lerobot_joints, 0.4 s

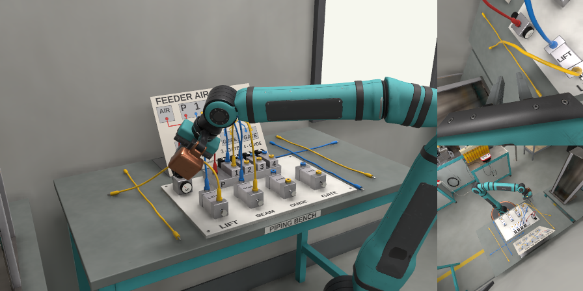R joints -61 -25 119 -17 50 -90, 335 392 182, 48 41 -78, -23 -80 -56, 26. Camera -724 596 623, 90 -27 -35, -29 -96 -3
{"j1.pos": -61.1, "j2.pos": -24.6, "j3.pos": 118.7, "j4.pos": -17.2, "j5.pos": 50.1, "j6.pos": -89.7, "grip.pos": 24}

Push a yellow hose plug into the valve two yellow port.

{"j1.pos": -55.8, "j2.pos": -16.3, "j3.pos": 114.1, "j4.pos": -11.9, "j5.pos": 45.0, "j6.pos": -59.0, "grip.pos": 27}
